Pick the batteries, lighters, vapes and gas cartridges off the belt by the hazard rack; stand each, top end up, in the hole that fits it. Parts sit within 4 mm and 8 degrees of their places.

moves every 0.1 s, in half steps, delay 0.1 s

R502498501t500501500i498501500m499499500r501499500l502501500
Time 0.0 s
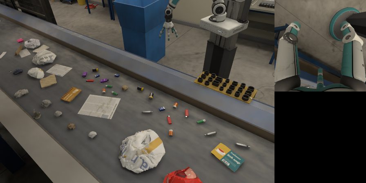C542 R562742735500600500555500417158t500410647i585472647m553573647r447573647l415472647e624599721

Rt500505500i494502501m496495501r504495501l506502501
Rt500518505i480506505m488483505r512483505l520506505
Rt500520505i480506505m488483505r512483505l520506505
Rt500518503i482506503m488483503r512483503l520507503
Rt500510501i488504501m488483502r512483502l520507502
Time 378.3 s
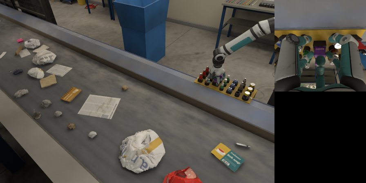C542 R633747549513598516507483598049t500449647i548485646m515521647r513483593l473491648e702623517

Rt500511500i490503500m503504500l497499500
Rt500515501i492502502m505507500l496499500
Rt500515500i492502501l495498500
Rt500511499i491503500m502503500l498499500
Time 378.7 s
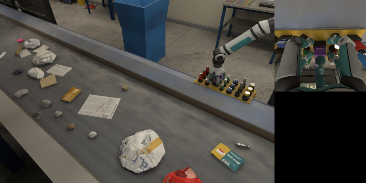C542 R633747549513598516507483598045t500461647i541486648m519525647r513483593l471490648e702623517

Ri490503499
Ri491503499m499499500l500500499
Rt500501500m499499499
hold
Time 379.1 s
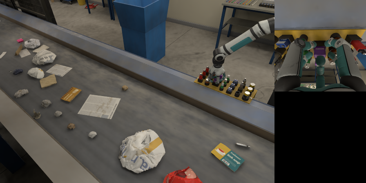C542 R633747549513598516507483598041t500469646i532489647m520527647r513483593l469490647e702623517

hold
R503474499
R503448499
R504434495500496500500
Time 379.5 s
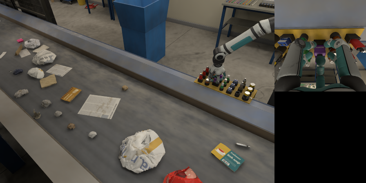C542 R633744549513598516507483598040t500469646i529490647m519526646r513483593l469490647e703622516

R505438489500488500500
R506456476497472501500
R509478460495454502500
R511498446495436502500
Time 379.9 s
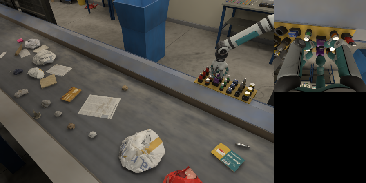C542 R634734546511598516496484599040t500469646i529490647m519526646r513483593l469490647e709617513

R511510437492424503500
R512516435490420502500
R514518436489422500500
R514520436490422498500
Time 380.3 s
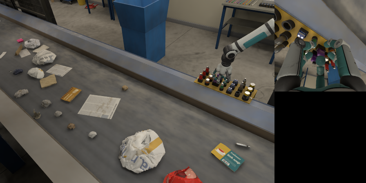C542 R636736532500599513440489579040t500469646i529490647m519526646r513483593l469490647e715612509

R514522436488420497500
R514522436489420495500
R514522436489420495500
R514524436490420493500
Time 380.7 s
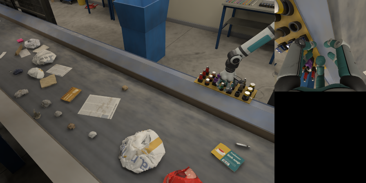C542 R638741517498600505405496532040t500469646i529490647m519526646r513483593l469490647e716611506

R514524436493420492500
R516524435493420490500
R516524435496420489500
R514524436496420489500
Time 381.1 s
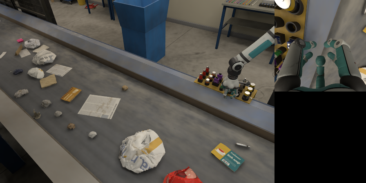C542 R641746503503600500404503473040t500469646i529490647m519526646r513483593l469490647e713613502

R515524434499420488500
R516524435500420489500
R518524436500420489500
R518524436502422490500
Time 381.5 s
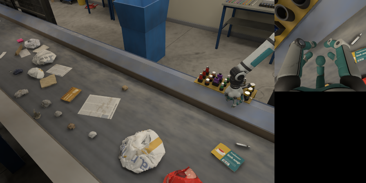C542 R644752489511599504437510423040t500469646i529490647m519526646r513483593l469490647e709616495

R518524436504422491500
R519524434506420492500
R521524435508420493500
R521526435507420494500
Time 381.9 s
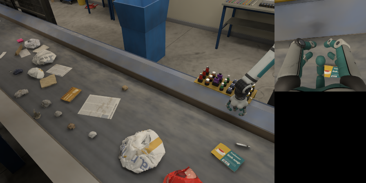C542 R648758475512598515493516402040t500469646i529490647m519526646r513483593l469490647e705619486

R523526436509422495500
R524524438510422498500
R524524438510422498500
R522524437509420500500
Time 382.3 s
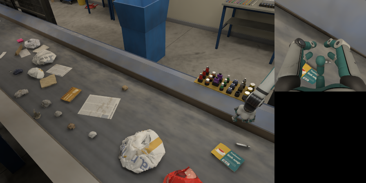C542 R652763461502596527550522416040t500469646i529490647m519526646r513483593l469490647e706622474

R524524438510420502500
R525524439509422504500
R525524439509422504500
R525526441506420505500
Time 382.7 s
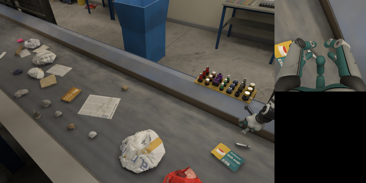C542 R657769447483594531588528462040t500469646i529490647m519526646r513483593l469490647e710624464

R526526444506422507500
R523522449504432506500
R519518458502442505500
R513512471500456504500
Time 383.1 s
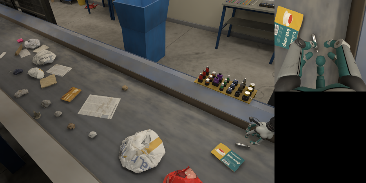C542 R661774436466591522594532509040t500469646i529490647m519526646r513483593l469490647e715626456

R510508483501472503500
R503504493500486500500
hold
hold
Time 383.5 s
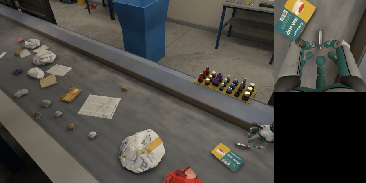C542 R663776430460591515589534532040t500469646i529490647m519526646r513483593l469490647e716627453

hold
R501498503
hold
R500498504
R498498505
hold
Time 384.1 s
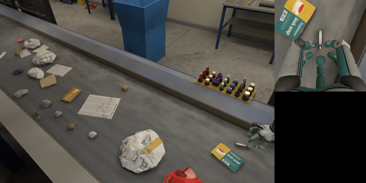C542 R663776431460591514589534531040t500469646i529490647m519526646r513483593l469490647e716627454

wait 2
Rm497496500l506502500
hold
Rm497496500
hold
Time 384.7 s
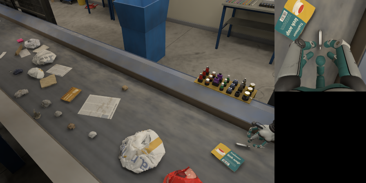C542 R662776431460591514589534531038t500469646i529490647m517523647r513483593l473491647e716627454

hold
hold
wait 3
R485516509499500502500
R470534513
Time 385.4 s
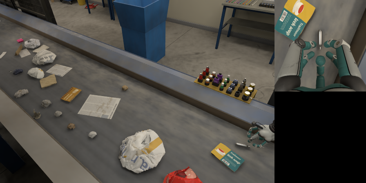C542 R662776431460591514589534531036t500469646i529490647m515521646r513483593l475492647e716627454

R463548514
R468554512
R481548509
R494536504
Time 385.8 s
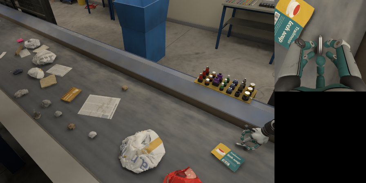C542 R655787433460591514589534531036t500469646i529490647m515521646r513483593l475492647e708635451

R501524503
R501514503
hold
R501500503
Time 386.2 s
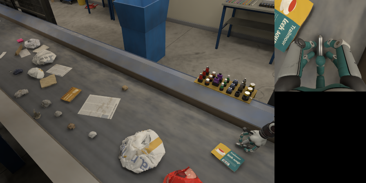C542 R655792434460590514589534531036t500469646i529490647m515521646r513483593l475492647e705640449

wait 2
Rm498498500l502501500
hold
Rl502501500
Rm499498500l502501500
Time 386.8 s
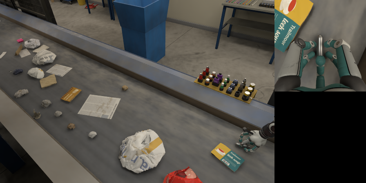C542 R655792434460590514588534531035t500469646i529490647m514520646r513483593l476492647e705640449

Rm499498500l503501500
Rm499498500
Rm499498500l503501500
Rm498498500
Rm498498500l503501500
Rm498498500
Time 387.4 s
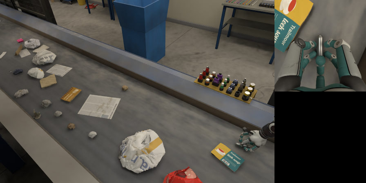C542 R655792434460590514588534531032t500469646i529490647m512517647r513483593l480494647e705640449

Rm499498500l503501500
Rm499498500
Rm499498500
Rl503501500
R499500502m499498500
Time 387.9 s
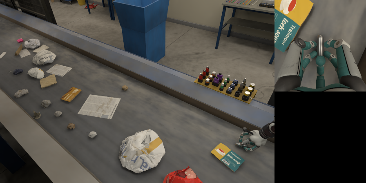C542 R655792434460590514588534531031t500469646i529490647m511515647r513483593l482494647e705640449

Rm498498500
hold
hold
hold
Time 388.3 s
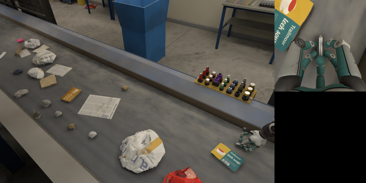C542 R655792433460590514589534531031t500469646i529490647m511515648r513483593l483494648e705640449

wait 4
R501504503
hold
R497492503499500497500
R491476505498500495500
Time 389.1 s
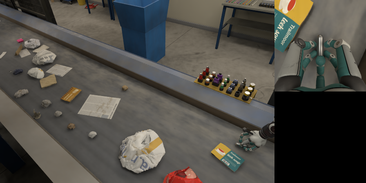C542 R655793434460590514588534531031t500469646i529490647m511514648r513483593l483494648e705640449

R483464508496500494500
R475458511495500491500
R467462514496500489500
R466470513496500489500
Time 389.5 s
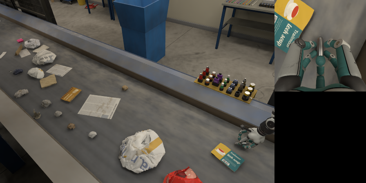C542 R651787435464593512590531531031t500469646i529490647m511515648r513483593l483494648e705635454

R470478513497500492500
R474480510498500495500
R485468509
R496450505
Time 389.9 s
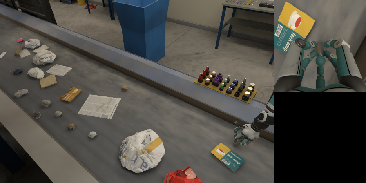C542 R645782437470595510592526530031t500469646i529490647m511515648r513483593l483494648e703633460

R501428503
R504420502
R502428501
R502446501
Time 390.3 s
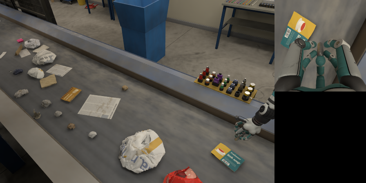C542 R644768437470595510592526530031t500469646i529490647m511515648r513483593l483494648e709624465

R501470503
hold
R499498502
hold
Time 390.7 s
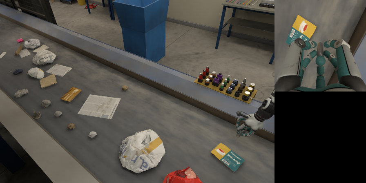C542 R644761437470595510592526530031t500469646i529490647m511515648r513483593l483494648e713620468

R501496503500502500500
R501492512499516497500
R503488521499532497500
R505484533499550497500
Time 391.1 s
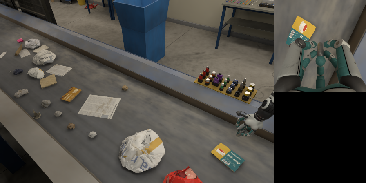C542 R644760438472595511593525525031t500469646i529490647m511515648r513483593l483494648e713620468

R506480540497566497500
R505478546494576495500
R505476551494582495500
R506476553494584495500
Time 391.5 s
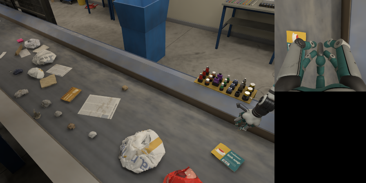C542 R646756446482596520595522480031t500469646i529490647m511515648r513483593l483494648e713619471

R509476552494584495500
R509478552493584497500
R509478552494582499500
R509478552493582501500
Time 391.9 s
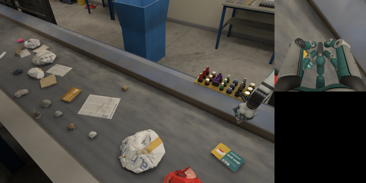C542 R648752457498598521565517426031t500469646i529490647m511515648r513483593l483494648e712617477

R511478553493584501500
R511478553492584503500
R512478551494584504500
R514478552496582505500
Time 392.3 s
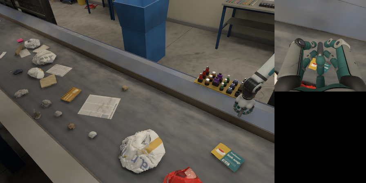C542 R650747468507599513508512401031t500469646i529490647m511515648r513483593l483494648e714614485

R514480552496582505500
R514478552495584506500
R514478550497584507500
R514478550499582508500
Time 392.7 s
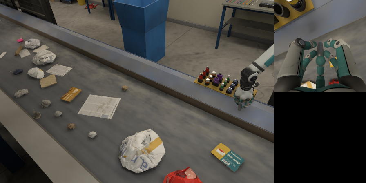C542 R653743479509600503447507415031t500469646i529490647m511515648r513483593l483494648e719610492

R514480550501582507500
R517480549503584508500
R515480549503584508500
R515478549504584506500
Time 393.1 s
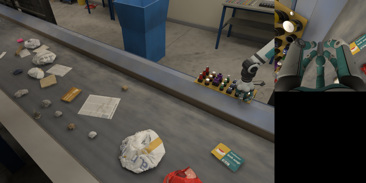C542 R656739490503600499407503463031t500469646i529490647m511515648r513483593l483494648e728606497

R515480549505584504500
R516482547506584505500
R516482547506582505500
R516484547507582503500
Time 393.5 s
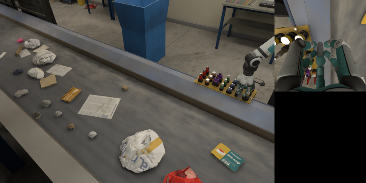C542 R659735500499600502403499525031t500469646i529490647m511515648r513483593l483494648e735604500

R516488547508582501500
R514496546508584501500
R515502544509582500500
R514508537507568499500
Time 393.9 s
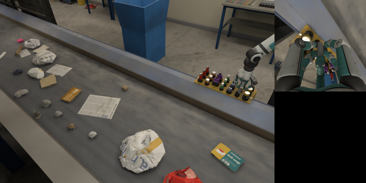C542 R662732511500600508436494577031t500469646i529490647m511515648r513483593l483494648e739603501

R509514528504550500500
R504518515503528499500
R502520505503510499500
R502512501502502501500
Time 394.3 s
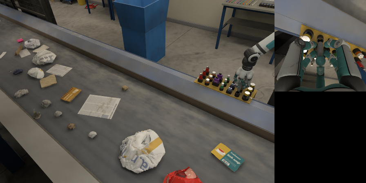C542 R664735517504599510470491595031t500469646i529490647m511515648r513483593l483494648e736604502

hold
hold
R500500500
R500500500
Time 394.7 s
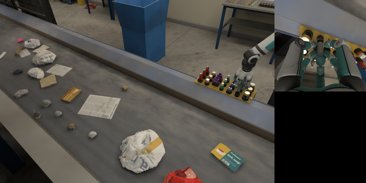C542 R664737517504599511471491595031t500469646i529490647m511515648r513483593l483494648e734604503

hold
hold
hold
hold
R500504500503502499500
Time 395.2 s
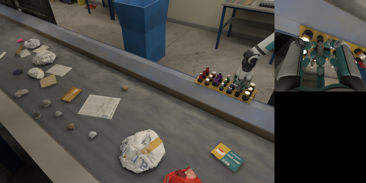C542 R664737517504599511471491595031t500469646i529490647m511515648r513483593l483494648e734604503

R501508498506502496500
R501508498505500498500
R501506498
R502508501
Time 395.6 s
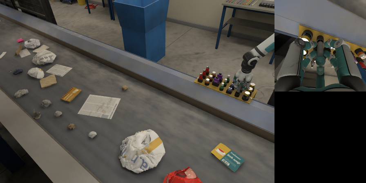C542 R664739517505599514472488595031t500469646i529490647m511515648r513483593l483494648e732604502

R502512501
R502518501
R500522500
R500526500
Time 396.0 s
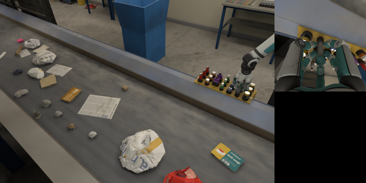C542 R664742517505599514472488595031t500469646i529490647m511515648r513483593l483494648e730605502

R500524500
R502518501
R502508501
R502502501
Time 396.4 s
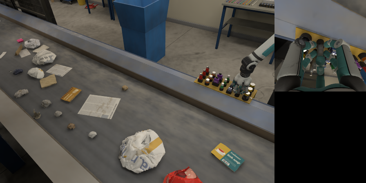C542 R664747517506599514472488595031t500469646i529490647m511515648r513483593l483494648e726607503

hold
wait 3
R501500498
hold
hold
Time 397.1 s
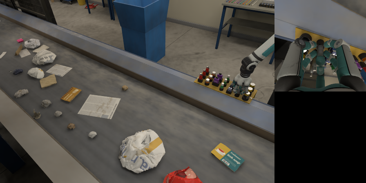C542 R664747516505599514472488595031t500469646i529490647m511515648r513483593l483494648e726607503

hold
Rt500498500i502500500m504505500l494498500
hold
Rm504505500l494498500
Rm503504500l495499500
